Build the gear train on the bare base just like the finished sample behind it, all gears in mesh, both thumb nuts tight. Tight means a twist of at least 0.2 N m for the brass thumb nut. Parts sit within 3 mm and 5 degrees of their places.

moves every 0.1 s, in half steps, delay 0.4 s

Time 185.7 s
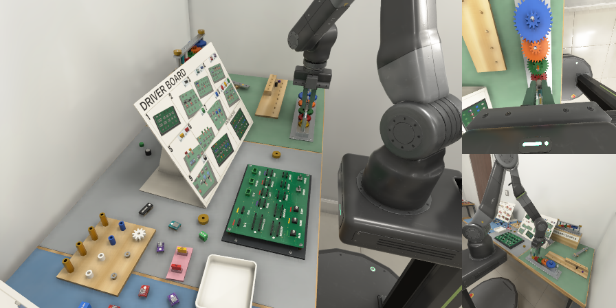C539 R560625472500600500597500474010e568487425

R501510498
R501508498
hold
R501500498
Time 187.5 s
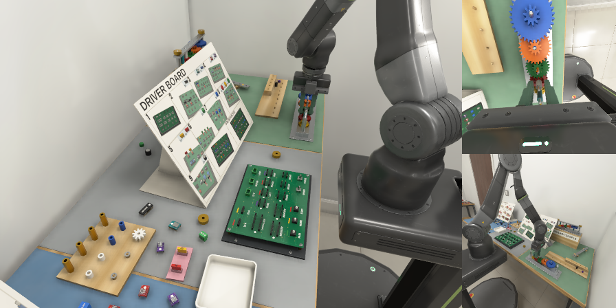C539 R560628472500600500597500474021e566489427

R489446562500472500500
R484460587500452500500
R479474605500434500500
R479486614500422500500
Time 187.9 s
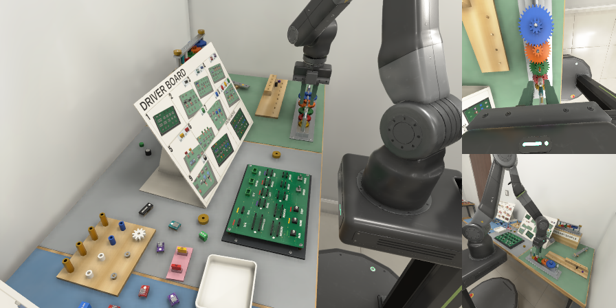C539 R559619475500600500597500477021e569486423

R479494614500418500500
R480498612501416498500
R480500612503414499500
R480502612502414501500
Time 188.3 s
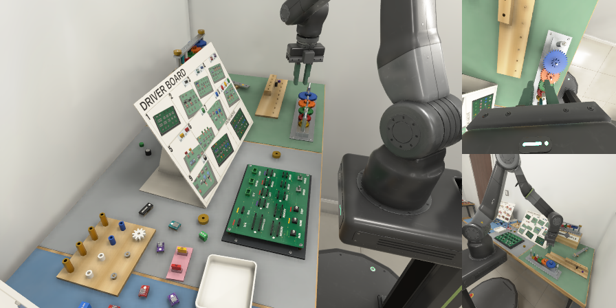C539 R555611498499600500597501524021e569490431

R481508610502422501500
R482516604502432501500
R484532584502446501500
R488544564502462501500
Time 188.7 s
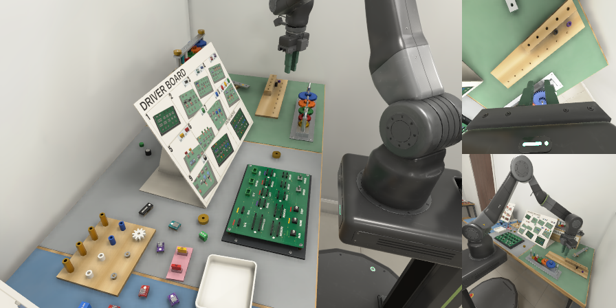C539 R550612523500600499564500577021e565502447

R494550540
R498548520502496501500
R499538506
R500526500
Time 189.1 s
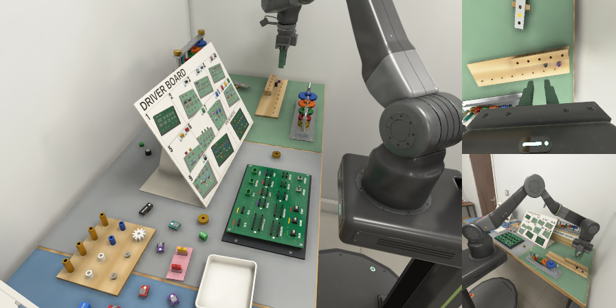C539 R547617540500600499530501595021e562514458

R501516498
R502510496
hold
hold
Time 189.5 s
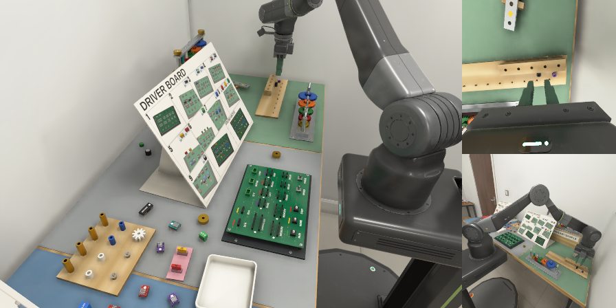C539 R546627545499600500526500597021e560524464

hold
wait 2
R501510498
R501524498
R501534498
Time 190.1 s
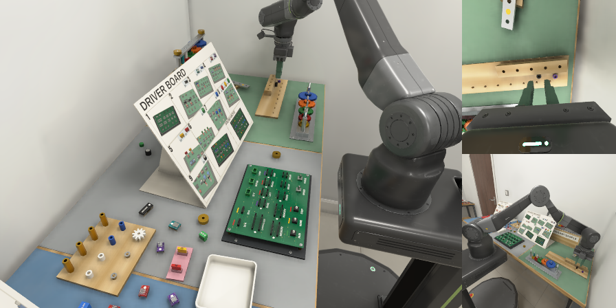C539 R546629545499600500526500597021e560524465

R501536498
R501530498
R501520498
R501512498
R501508498
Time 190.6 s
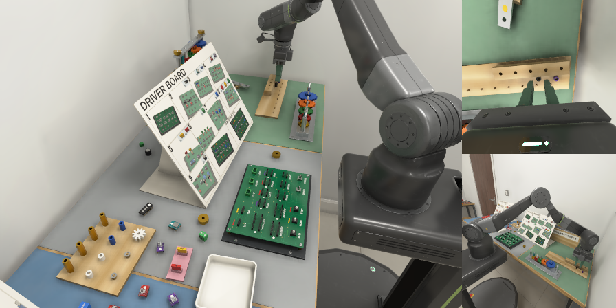C539 R546634545499600500526500597021e559528467

R501502498
hold
hold
hold
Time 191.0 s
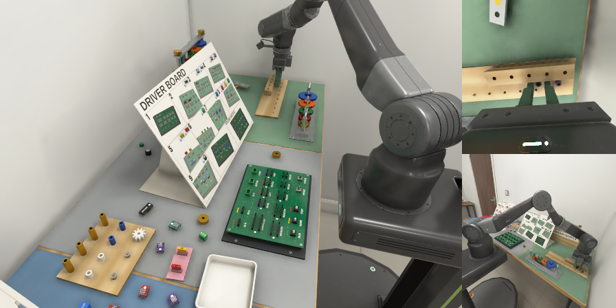C539 R546639545499600500526500597021e559530468

hold
R501498498501500498478
hold
hold
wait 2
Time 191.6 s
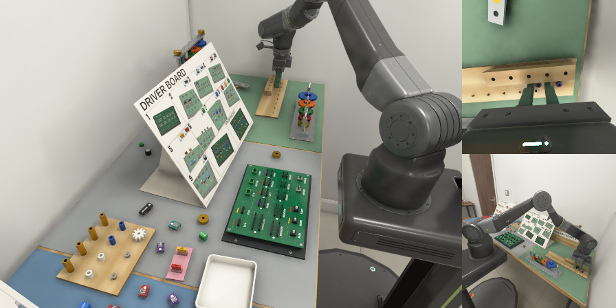C539 R546639545500600500526500597021e559530468

hold
R501488498
R501468498
R502442496
R501418494
R504408484500502500500
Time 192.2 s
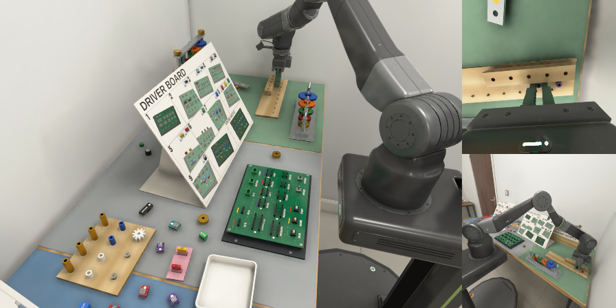C539 R546639545500600500526500597011e559530468

R509416466500508500500
R515432440499526502500
R521448411497548501500
R525464391498568499500
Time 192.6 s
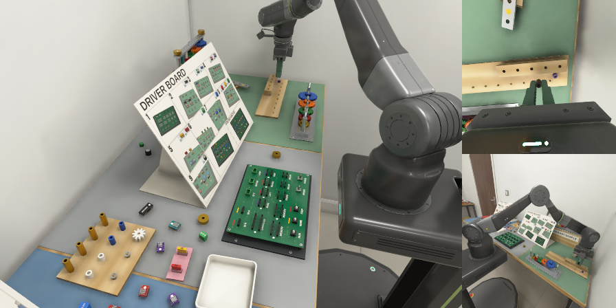C539 R546623544500600500527500596011e561521462

R528480383500582500500
R527490380500590500500
R528496383498592499500
R526500386498590499500
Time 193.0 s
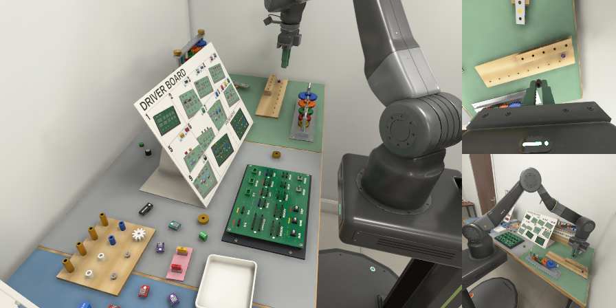C539 R550612530500600500550500586011e564508453

R525502391497584501500
R523506399499574502500
R521514411500560500500
R516520429498544499500
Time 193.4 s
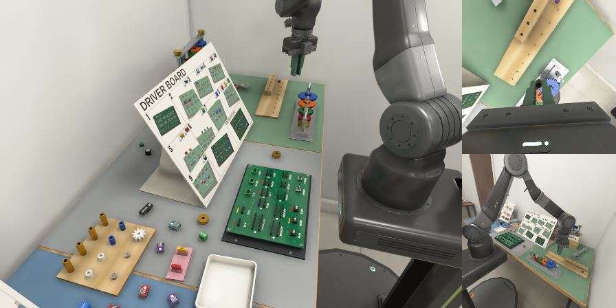C539 R556611505500600500593500537011e568493437

R512526449498530499500
R506528469500518500500
R502526483500510500500
R501520494
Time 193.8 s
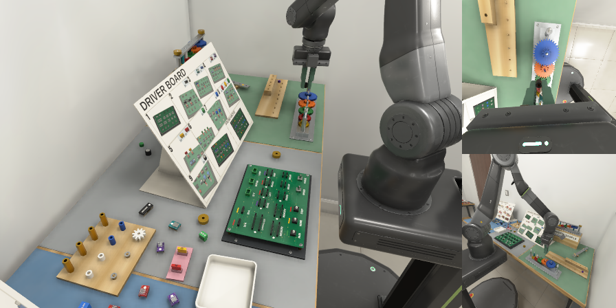C539 R560613484500600500599500487011e572486424

R501512498500502500500
R501506498
hold
hold
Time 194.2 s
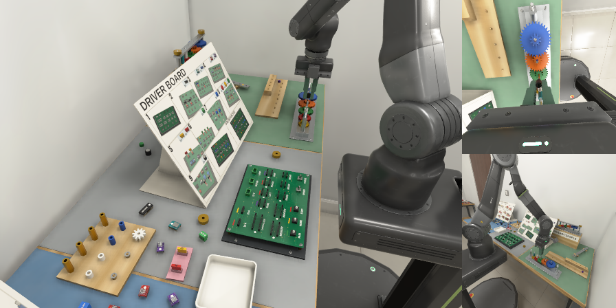C539 R562619479500600500597500474011e570486425

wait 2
R499500497
R499504497
R501508498
R501510498
R501510498
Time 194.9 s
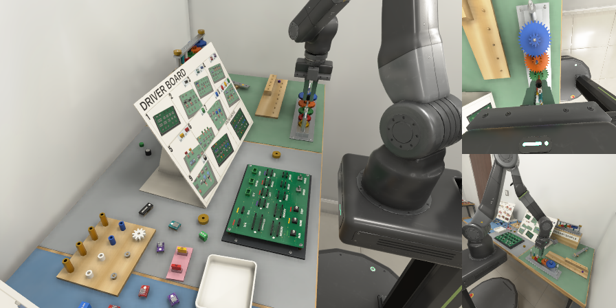C539 R562620479500600500597500474011e570487425

R499510497
R499510497
R499510497
R501510498
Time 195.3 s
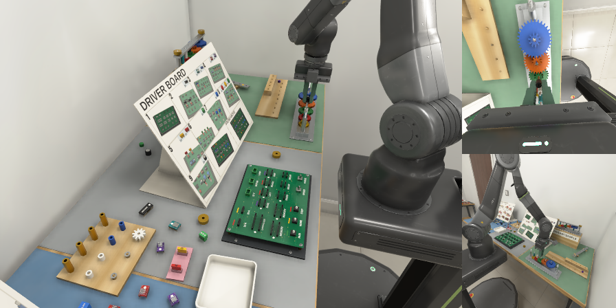C539 R562623479500600500597500474011e569488427

R501510498
R501510498
R501510498
R499510497
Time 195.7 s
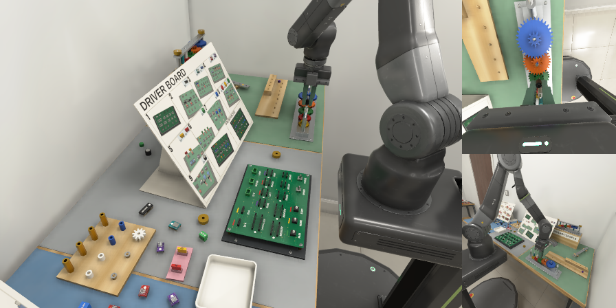C539 R561625479500600500597500474011e569488428

R499510497
hold
hold
hold
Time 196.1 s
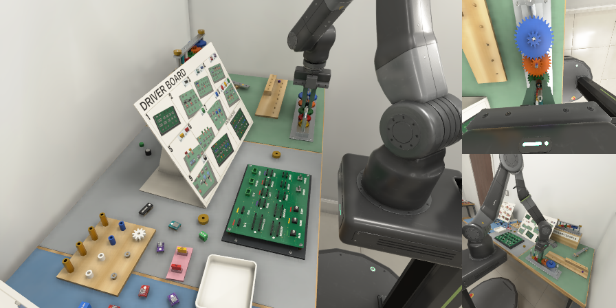C539 R562628479500600500597500474011e567490431

R501502498500500500511
hold
hold
hold
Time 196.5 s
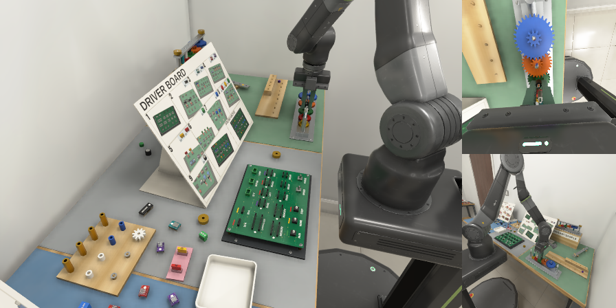C539 R561628479500600500597500474011e567490431

R501494498
R500478500
R498460504
R496446516502496501500
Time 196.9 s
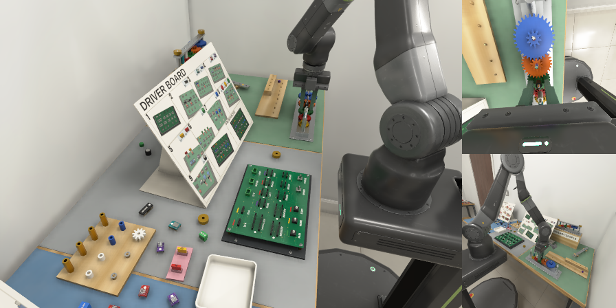C539 R562629479500600500597500474022e567491431

R494440536500488500500
R489446562500470500500
R484458584500452500500
R480472603500434500500
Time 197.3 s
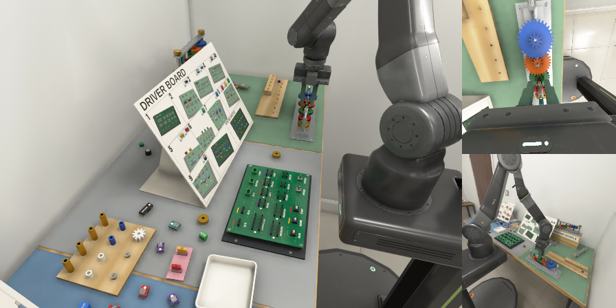C539 R561621480500600500597500475022e570487427

R478484611500422500497
R478494611500418500500
R479498609502416501500
R480500608502414501500
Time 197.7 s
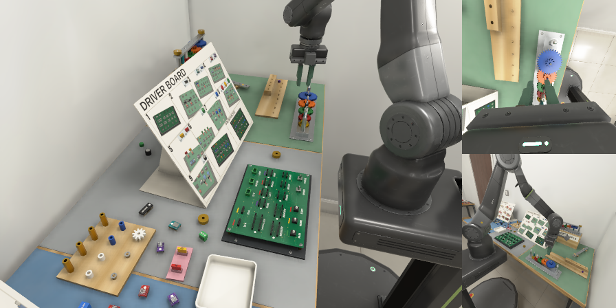C539 R558612498500600500600500509022e570490432

R479502609503416499500
R479508609503422499500
R480518603502430501500
R485532585502446501500
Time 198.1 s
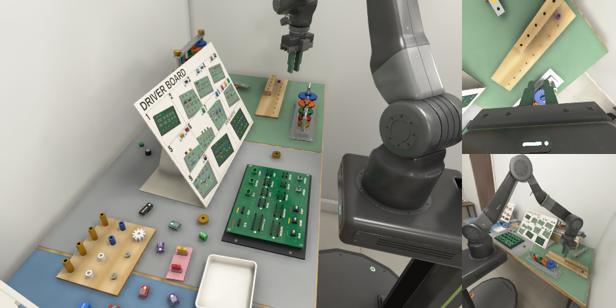C539 R554611519500600499580501559019e567498443

R488544564502464501500
R492548539502482501500
R497548519
R500538504
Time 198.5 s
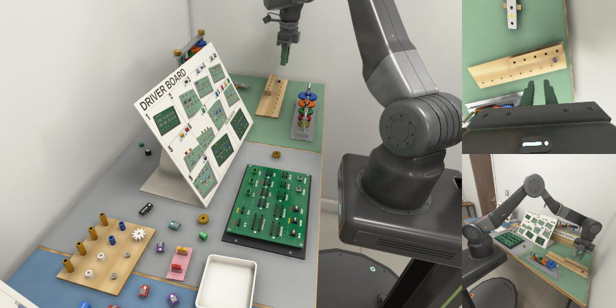C539 R549616544500600499533501594019e563518461

R500526500
R501516498
R501508498
R502502496
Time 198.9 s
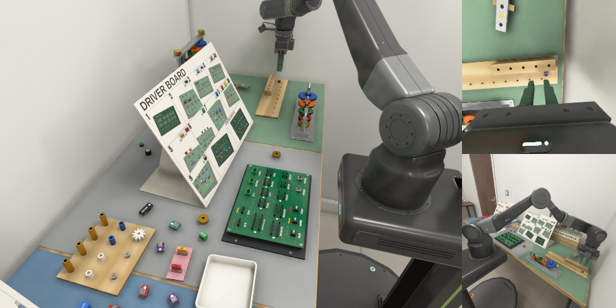C539 R548626550500600499526500597019e561527467

hold
R501498498
hold
hold
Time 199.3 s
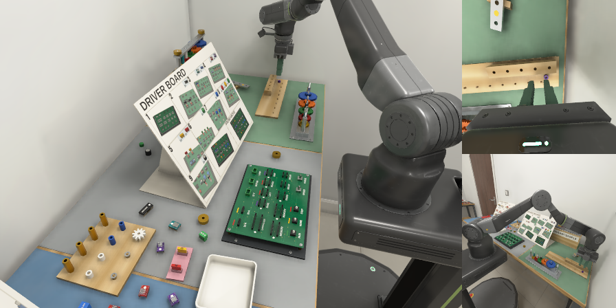C539 R548628550500600500526500597019e561529468

hold
R503500499503500499500
R504504502505500498500
R502506505508500498500
R503508506508500498500
R503508506508498498500
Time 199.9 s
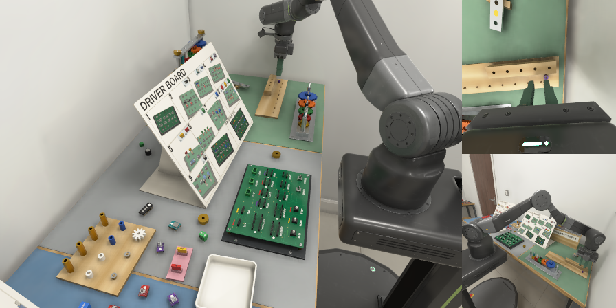C539 R548629551500600501526499597019e561529468

R504508505508498498500
R503506504508500498500
R502506505510500499500
R502508505510500499500
